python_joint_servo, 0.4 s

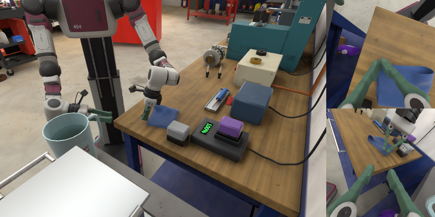R joints 28 -1 43 -107 75 -120, 457 54 935, 1 93 -37, 97 8 21, 34. L joints 29 24 69 -141 101 -97, 466 212 921, -5 -27 -96, -99 17 0, 1. Torso joints 875. Camera 1132 157 1453, -79 16 -59, 20 98 0
right.servo_j([0.491, -0.026, 0.742, -1.868, 1.305, -2.090])
right.gripper.move(0.034)
left.servo_j([0.508, 0.412, 1.199, -2.466, 1.756, -1.694])
left.gripper.move(0.001)
torso.move(0.875)

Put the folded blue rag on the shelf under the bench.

right.servo_j([0.490, -0.026, 0.744, -1.868, 1.305, -2.089])
left.servo_j([0.512, 0.419, 1.202, -2.451, 1.765, -1.689])
left.gripper.move(0.006)
